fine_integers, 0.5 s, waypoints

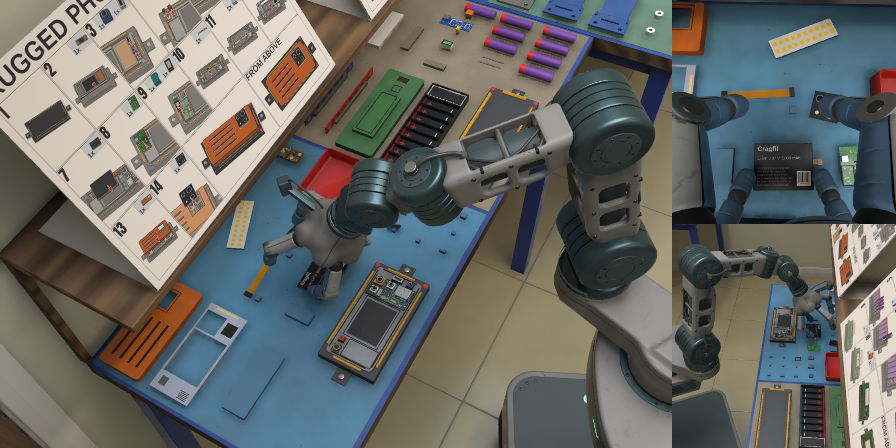R 623 -106 55, 46 -20 -87, -84 -40 -35, 99, tips 0 -59 157, 59 0 158, 0 59 158, -59 0 158. Base. Camera 434 551 1061, 12 -58 -81, -99 -10 -8
62334,-10579,5539,-24356,16591,-7698,9898,0,-5905,15734,5856,0,15761,0,5894,15751,-5879,0,15764,0,0,0

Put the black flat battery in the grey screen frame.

62340,-10536,4687,-24291,16577,-7824,9263,0,-5704,15734,5656,0,15761,0,5694,15751,-5680,0,15764,-1,-1,0
